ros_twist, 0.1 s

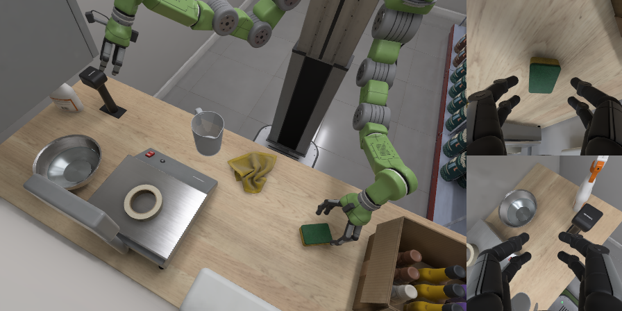R 623 -566 314, 45 -30 -85, -72 -68 -14, 46, tips 18 -31 146, 18 31 147, -18 31 147, -18 -31 146. L 684 277 83, 33 -25 -91, 75 65 9, 84, tips 18 50 146, 18 -50 147, -18 -50 147, -18 50 147. Camera 1083 86 909, -49 -21 -84, -46 89 5

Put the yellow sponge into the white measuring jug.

right_twist: {linear: {x: 0.000, y: 0.000, z: 0.000}, angular: {x: 0.00, y: 0.00, z: 0.00}}
right_gripper: {position: 0.046}
right_thumb: {thumb_x: 0.000, thumb_y: 0.000, thumb_z: 0.000}
right_index: {index_x: 0.000, index_y: 0.000, index_z: 0.000}
right_middle: {middle_x: 0.000, middle_y: 0.000, middle_z: 0.000}
right_ring: {ring_x: 0.000, ring_y: 0.000, ring_z: 0.000}
left_twist: {linear: {x: 0.025, y: -0.016, z: -0.102}, angular: {x: 0.00, y: 0.00, z: 0.00}}
left_gripper: {position: 0.084}
left_thumb: {thumb_x: 0.000, thumb_y: 0.000, thumb_z: 0.000}
left_index: {index_x: 0.000, index_y: 0.000, index_z: 0.000}
left_middle: {middle_x: 0.000, middle_y: 0.000, middle_z: 0.000}
left_ring: {ring_x: 0.000, ring_y: 0.000, ring_z: 0.000}
